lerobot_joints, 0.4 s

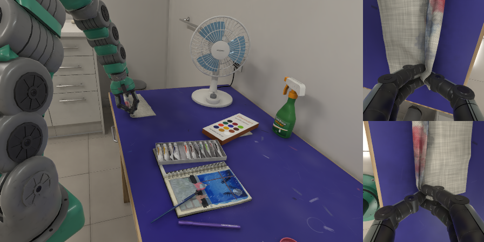R joints -22 14 -15 24 13 12 63, 582 62 31, 22 -13 -97, 84 -48 25, 0, tips 0 -5 145, 12 4 147, -12 0 145. L joints -17 13 24 22 -43 12 -17, 684 213 30, 22 -12 -97, -83 49 -25, 0, tips 0 8 146, 12 -5 147, -12 -4 147. Camera -11 -615 498, 71 50 -50, 60 -80 7
{"right_j1.pos": -22.3, "right_j2.pos": 13.7, "right_j3.pos": -14.7, "right_j4.pos": 23.9, "right_j5.pos": 13.3, "right_j6.pos": 12.0, "right_j7.pos": 62.9, "right_grip.pos": 0, "right_thumb_x.pos": 0.0, "right_thumb_y.pos": -5.0, "right_thumb_z.pos": 144.9, "right_index_x.pos": 11.5, "right_index_y.pos": 4.4, "right_index_z.pos": 146.9, "right_middle_x.pos": -11.5, "right_middle_y.pos": 0.4, "right_middle_z.pos": 144.7, "left_j1.pos": -17.4, "left_j2.pos": 13.1, "left_j3.pos": 24.4, "left_j4.pos": 22.4, "left_j5.pos": -43.5, "left_j6.pos": 12.3, "left_j7.pos": -17.1, "left_grip.pos": 0, "left_thumb_x.pos": 0.0, "left_thumb_y.pos": 8.1, "left_thumb_z.pos": 145.5, "left_index_x.pos": 11.5, "left_index_y.pos": -4.5, "left_index_z.pos": 147.1, "left_middle_x.pos": -11.5, "left_middle_y.pos": -4.0, "left_middle_z.pos": 146.8}

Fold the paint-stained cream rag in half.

{"right_j1.pos": -22.7, "right_j2.pos": 13.4, "right_j3.pos": -16.9, "right_j4.pos": 24.3, "right_j5.pos": 14.0, "right_j6.pos": 11.4, "right_j7.pos": 65.6, "right_grip.pos": 0, "right_thumb_x.pos": 0.0, "right_thumb_y.pos": 5.9, "right_thumb_z.pos": 139.3, "right_index_x.pos": 11.5, "right_index_y.pos": -5.7, "right_index_z.pos": 141.9, "right_middle_x.pos": -11.5, "right_middle_y.pos": -4.9, "right_middle_z.pos": 142.1, "left_j1.pos": -14.5, "left_j2.pos": 12.8, "left_j3.pos": 24.2, "left_j4.pos": 23.6, "left_j5.pos": -45.0, "left_j6.pos": 10.5, "left_j7.pos": -16.4, "left_grip.pos": 0, "left_thumb_x.pos": 0.0, "left_thumb_y.pos": -6.5, "left_thumb_z.pos": 138.5, "left_index_x.pos": 11.5, "left_index_y.pos": 7.3, "left_index_z.pos": 141.4, "left_middle_x.pos": -11.5, "left_middle_y.pos": 7.0, "left_middle_z.pos": 141.3}
